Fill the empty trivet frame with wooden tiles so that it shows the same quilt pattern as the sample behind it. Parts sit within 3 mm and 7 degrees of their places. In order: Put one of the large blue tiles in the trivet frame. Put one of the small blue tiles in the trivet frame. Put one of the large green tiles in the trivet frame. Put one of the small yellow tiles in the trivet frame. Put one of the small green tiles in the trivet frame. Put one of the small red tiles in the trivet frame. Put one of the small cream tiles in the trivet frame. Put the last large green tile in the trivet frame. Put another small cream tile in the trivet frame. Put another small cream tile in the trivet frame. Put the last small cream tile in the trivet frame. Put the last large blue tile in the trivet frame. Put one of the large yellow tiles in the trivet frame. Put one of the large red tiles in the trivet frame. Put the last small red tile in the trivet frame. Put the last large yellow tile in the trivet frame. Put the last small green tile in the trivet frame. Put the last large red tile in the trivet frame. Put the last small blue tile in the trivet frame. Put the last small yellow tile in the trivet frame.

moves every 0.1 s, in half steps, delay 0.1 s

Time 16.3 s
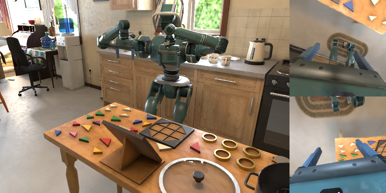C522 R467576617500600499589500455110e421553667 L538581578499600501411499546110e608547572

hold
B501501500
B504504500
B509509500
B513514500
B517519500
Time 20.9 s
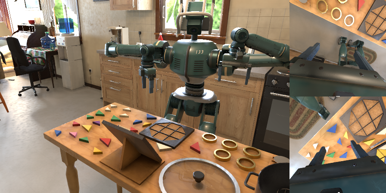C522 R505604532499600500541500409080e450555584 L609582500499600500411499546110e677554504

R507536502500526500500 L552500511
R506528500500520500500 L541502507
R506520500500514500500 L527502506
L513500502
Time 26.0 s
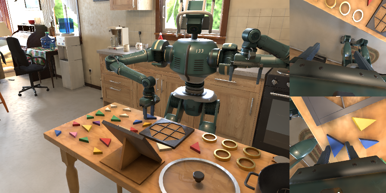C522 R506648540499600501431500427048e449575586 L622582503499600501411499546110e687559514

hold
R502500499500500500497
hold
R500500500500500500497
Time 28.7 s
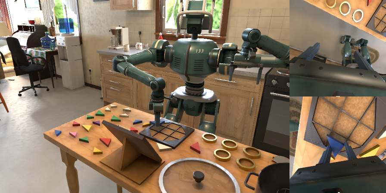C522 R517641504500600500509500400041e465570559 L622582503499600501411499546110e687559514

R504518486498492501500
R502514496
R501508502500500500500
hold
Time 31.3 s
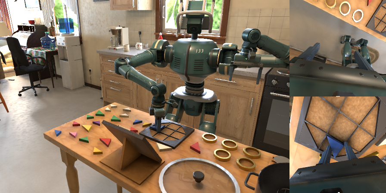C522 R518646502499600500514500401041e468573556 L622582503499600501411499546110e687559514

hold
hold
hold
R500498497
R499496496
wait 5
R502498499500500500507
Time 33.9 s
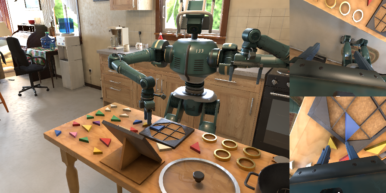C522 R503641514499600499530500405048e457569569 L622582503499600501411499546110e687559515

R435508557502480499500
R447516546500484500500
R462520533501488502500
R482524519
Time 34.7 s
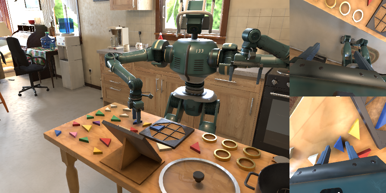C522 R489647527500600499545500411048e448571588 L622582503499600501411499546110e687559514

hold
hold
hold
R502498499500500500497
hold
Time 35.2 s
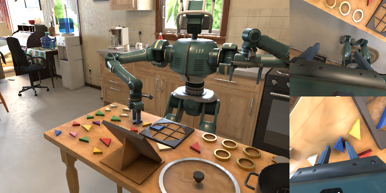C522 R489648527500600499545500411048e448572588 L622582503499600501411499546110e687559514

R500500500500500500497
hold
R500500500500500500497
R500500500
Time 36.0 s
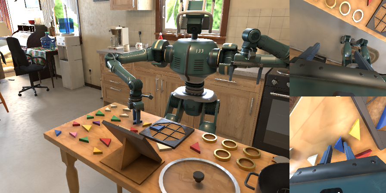C522 R489648527500600499545500411034e448572588 L622582503499600501411499546110e687559514

R500500500500500500497
hold
R500500500500500500497
hold
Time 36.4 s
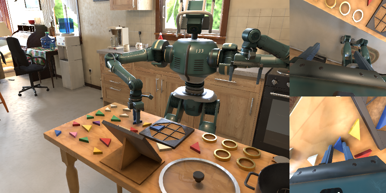C522 R489648527500600499545500411029e448572588 L622582503499600501411499546110e687559514

R500500500500500500497
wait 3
R500484500
R501468502
R502464499500506500500
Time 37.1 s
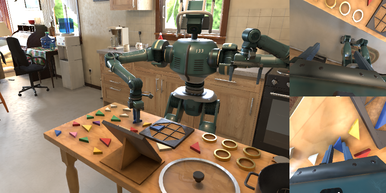C522 R489646527500600499545499411029e448571588 L621582503499600501411499546110e687559514

R503470497500512500500
R508478493500518500500
R513486491500526500500e505490485
R516494488500532500500
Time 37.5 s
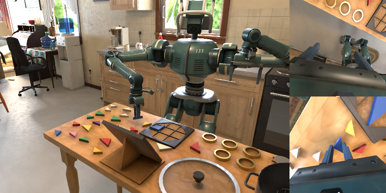C522 R490640526499600499535499406029e448569588 L621582503499600501411499546110e687559514

R519498486500538500500
R519502486500540500500
R521502487500538500500
R521502487500538500500
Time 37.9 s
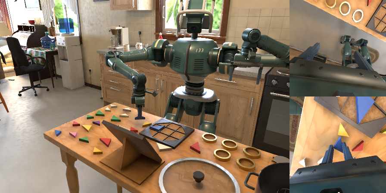C522 R494640523499600499508500400029e450568583 L622582503499600501411499546110e688558515

R519500486500540500500
R519498486500538500500
R519498486500538500500
R519498486500538500500e510496478
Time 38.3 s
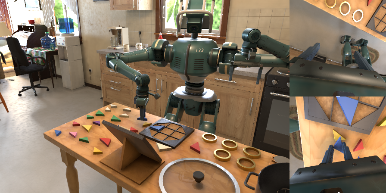C522 R498639520499600500479500402029e452569579 L622582503499600501411499546110e688558515

R519500486500538500500
R519500486500540500500
R518498487500540500500
R518500487500538500500
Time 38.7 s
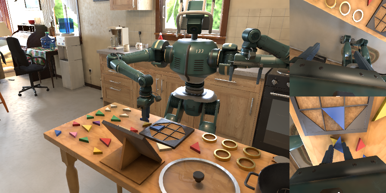C522 R502639516499600500451500413029e454569574 L622582503499600501411499546110e687559514

R518500487499538498500
R518500487499540498500
R518500487500540500500
R521500487500540500500
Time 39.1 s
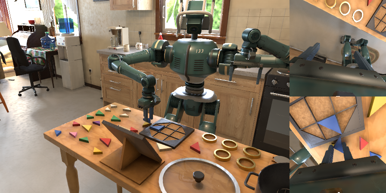C522 R506639514500600500427500431029e456571570 L621582503499600501411499546110e687559514

R521500487500538500500
R519500489500538500500
R521500487500538500500
R521500487500538500500
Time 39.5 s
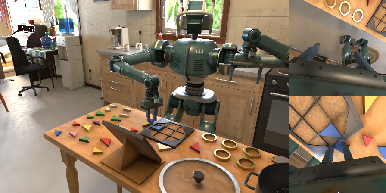C522 R510639511500600501411500455029e459572566 L622582503499600501411499546110e687559514

R522500486500540500500
R521500487500540500500
R521500487500538500500e515496481
R519500486500538500500
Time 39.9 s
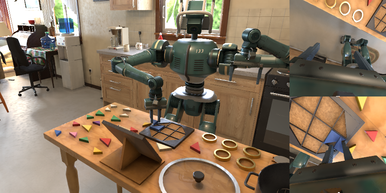C522 R514639508500600501401500484029e462573562 L622582503499600501411499546110e687559514

R518498484500538500500
R518500484500540500500
R518500484500540500500
R519500486498540501500
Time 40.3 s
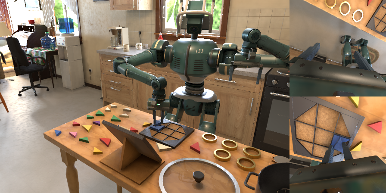C522 R518639505500600501401500513029e466573558 L622582503499600501411499546110e687559514

R519500486498538501500
R519500486500538500500
R518500487500538500500
R518502490500534500500
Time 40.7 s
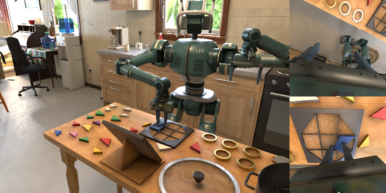C522 R522639502500600501409500541029e469574555 L622582503499600501411499546110e687559514

R513506491500530500500
R510508494500522500500
R507510496500514500500
R504508499
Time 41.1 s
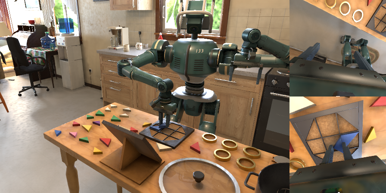C522 R525640501500600501419499559029e472575552 L622582503499600501411499546110e687559514

R503506500
hold
R500502500
hold
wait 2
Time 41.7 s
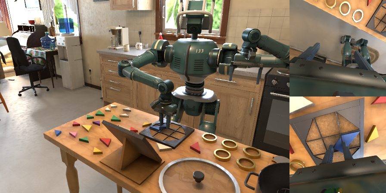C522 R525642501500600501420500560029e473576552 L622582503499600501411499546110e687559514

R500500500
R501502502
R501504502
R501508502
R500508500
R500510500500502500500
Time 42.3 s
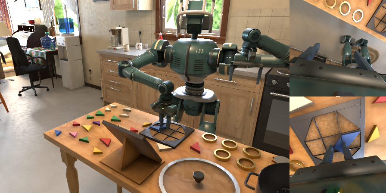C522 R526643501500600501420500560029e473576552 L622582503499600501411499546110e687559514

R501508502
R501506502
hold
hold
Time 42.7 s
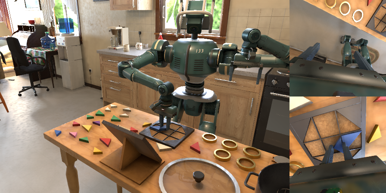C522 R526644501500600501420499560029e473577552 L622582503499600501411499546110e687559514

hold
R500502500500498500500
R503504500500496500500
hold
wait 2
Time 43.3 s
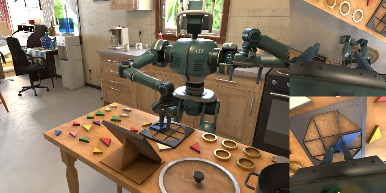C522 R526644501500600501419499559029e473577552 L621582503499600501411499546110e687559514

hold
R501502502
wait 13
R500500500
hold
R499498498
hold
hold
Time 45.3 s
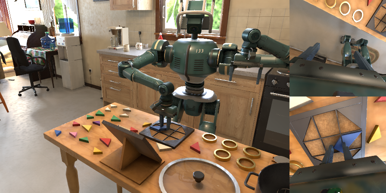C522 R526644501500600501419499559029e473577552 L622582503499600501411499546110e687559514

hold
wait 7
R500500500500500500528
hold
hold
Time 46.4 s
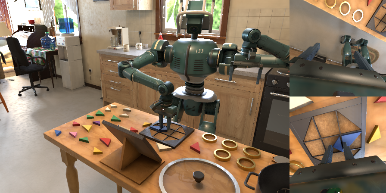C522 R526644501500600501419499559037e473577552 L622582503499600501411499546110e687559514

hold
hold
hold
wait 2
R504500499500500500497
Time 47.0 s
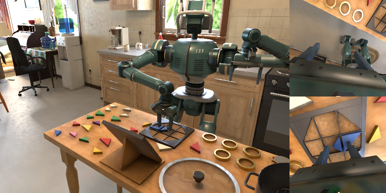C522 R526644501500600501419499559057e473577552 L622582503499600501411499546110e687559514

R509500495
R511498491500500500497
R511496488
R512496489500500500497
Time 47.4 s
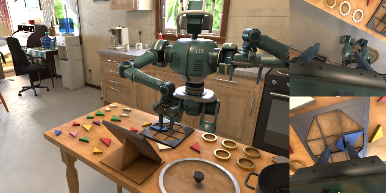C522 R527644500500600501419499559051e474577551 L622582503499600501411499546110e687559514

R515498490
R515500490500500500497
R513500491
R510500494500500500497
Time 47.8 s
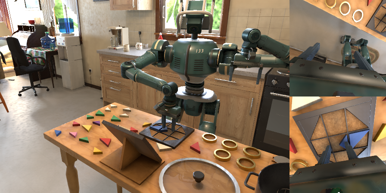C522 R531643497500600501419499559045e477577549 L622582503499600501411499546110e687559514

R508500493
R505500496499500498497
hold
R500500500500500500497
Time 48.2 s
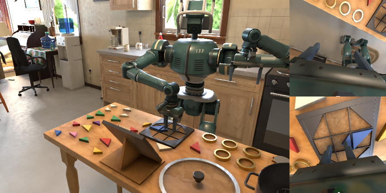C522 R532643496501600501419500559039e479577548 L622582503499600501411499546110e687559514

hold
R500500500500500500497
hold
R500500500500500500497
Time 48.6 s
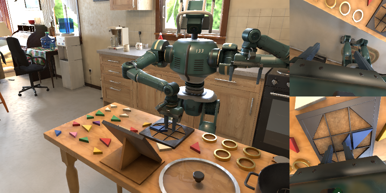C522 R532643496501600501419500559033e479577548 L622582503499600501411499546110e687559514

hold
R500500500500500500497
hold
R500500500500500500497
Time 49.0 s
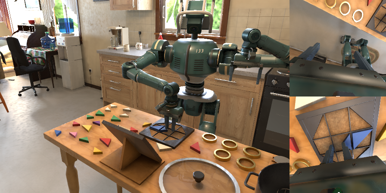C522 R532643496501600501419500559027e479577548 L622582503499600501411499546110e687559514

hold
R500500500500500500497
hold
R500500500500500500497
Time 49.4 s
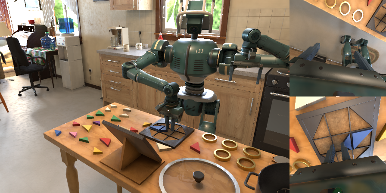C522 R532643496501600501419500559021e479577548 L622582503499600501411499546110e687559514

hold
R500500500500500500497
hold
R500500500500500500497
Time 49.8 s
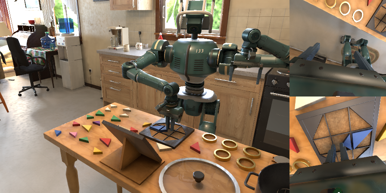C522 R532643496501600501419500559015e479577548 L622582503499600501411499546110e687559514

hold
R500500500500500500497
hold
R500500500500500500497
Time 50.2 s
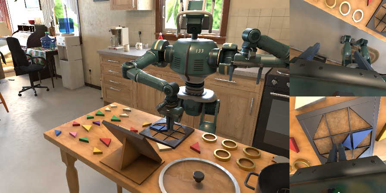C522 R532643496501600501419500559007e479577548 L622582503499600501411499546110e687559514

hold
hold
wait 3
R501506502
R503512503
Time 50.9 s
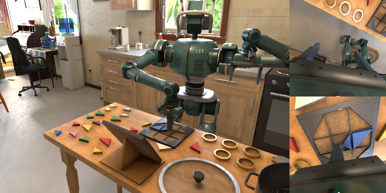C522 R532643496501600501419500559000e479577548 L622582503499600501411499546110e687559514

R503514503
R500512503
R497508503
R496504501
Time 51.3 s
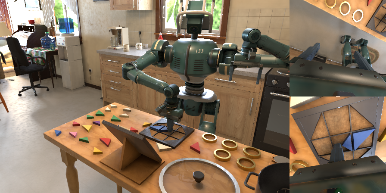C522 R532646497500600501419500559000e479578548 L622582503499600501411499546110e687559514

R496502501
R497502503
R495500504
hold
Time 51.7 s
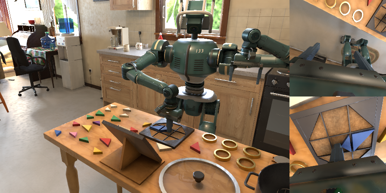C522 R531647497501600501419500559000e479579548 L622582503499600501411499546110e687559514

hold
hold
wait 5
R498500501
hold
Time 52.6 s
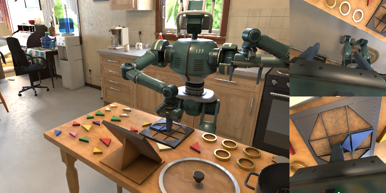C522 R531647498501600501419500559000e478579549 L622582503499600501411499546110e687559514

R498500501
hold
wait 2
R502494499
R504488499
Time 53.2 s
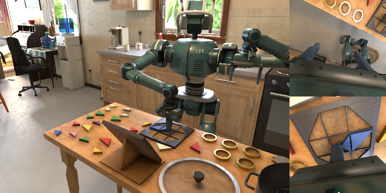C522 R531646498501600501419500559000e478579549 L622582503499600501411499546110e687559514

R506478498
R503472497
R500480500
hold
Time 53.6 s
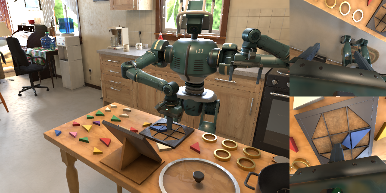C522 R532642497501600501419500559000e478577548 L622582503499600501411499546110e687559514

hold
hold
R490494504500496500540
R476488513500492500540
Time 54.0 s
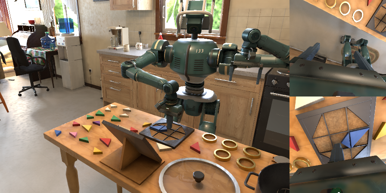C522 R531641498501600501419500559000e478576548 L622582503499600501411499546110e687559514

R462488520500486500540
R449492526500482500540
R435498535500478500536
R425502542500474500500
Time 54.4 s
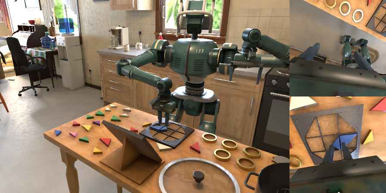C522 R522639502500600500413500549031e471574553 L622582503499600501411499546110e687559514

R421502543500472500500
R419500544501472502500
R419498544501472502500e452484566
R419498541500472500500
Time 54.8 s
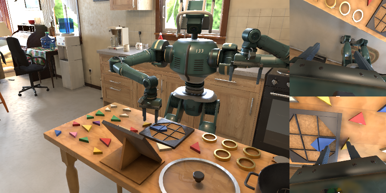C522 R505639512500600500405500530054e459573567 L622582503499600501411499546110e687559515

R419498539502474499500
R422500539503474500500
R422502539501472502500
R422504539500472500500
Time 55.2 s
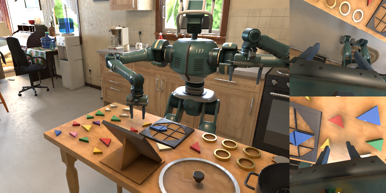C522 R488639521500600501400500510054e450571582 L621582503499600501411499546110e688559515

R419504541500472500500
R419504541500472500500
R419502541500472500500
R422500542500472500500
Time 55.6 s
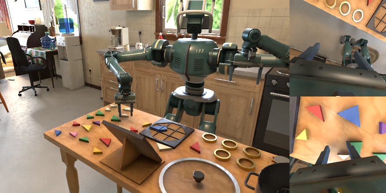C522 R470640530500600501401500489054e446570598 L622582503499600501411499546110e687559515

R421498543501472502500
R421498543501474502500
R421498543500474500500
R421498543500472500500
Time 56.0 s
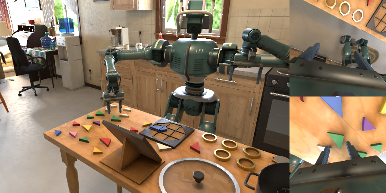C522 R453639539500600501405500469054e445569611 L622582503499600501411499546110e687559515

R422500542500472500500
R421502543500472500500
R428506539500476500500
R440512531501480502500
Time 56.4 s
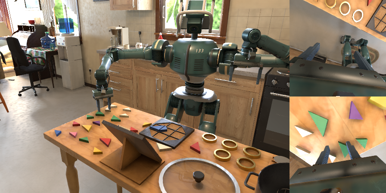C522 R436640548500600501413500450054e445568621 L622582503499600501411499546110e687559515

R455518521500484503500
R469522514498488501500
R484524506
R497524500e498498491
